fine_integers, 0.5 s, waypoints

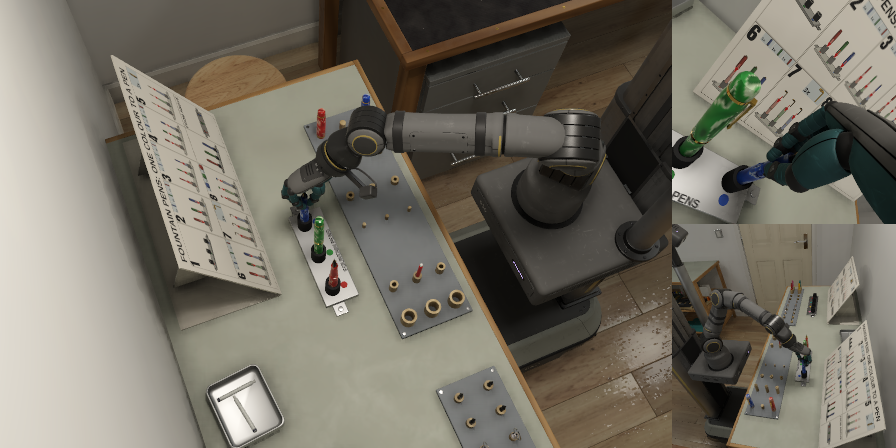R 562 -91 964, -1 1 -100, 98 -21 -1, 3, tips 13 31 104, 18 44 105, 3 49 104. Base. Camera 776 476 2148, -19 -39 -90, -92 38 3
56151,-9073,96401,-24378,-19604,74,268,1278,3120,10407,1824,4417,10497,334,4880,10449,0,0,0

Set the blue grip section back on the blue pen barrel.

56338,-9312,96352,-30390,-7845,48,0,1156,4201,10023,1760,4066,10369,387,4140,10116,-6,-2,-1
